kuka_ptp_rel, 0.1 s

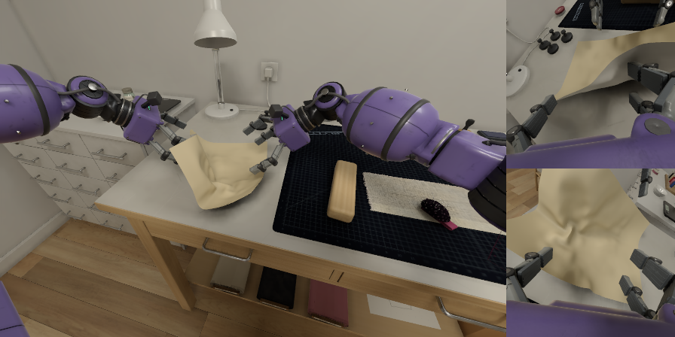R joints 107 40 -66 69 -57 61 -70, 667 157 90, -12 75 -65, 95 29 16, 128. L joints 67 104 -47 98 -42 37 -63, 657 345 112, 55 -54 -64, -78 -60 -16, 128. Torso joints 393. Camera 197 23 428, 75 21 -63, 26 -96 0

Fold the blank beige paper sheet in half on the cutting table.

R: PTP_REL {A1 -0.55, A2 -0.14, A3 -0.07, A4 0.00, A5 -0.20, A6 -0.34, A7 -0.36}
L: GRIP(127.2)
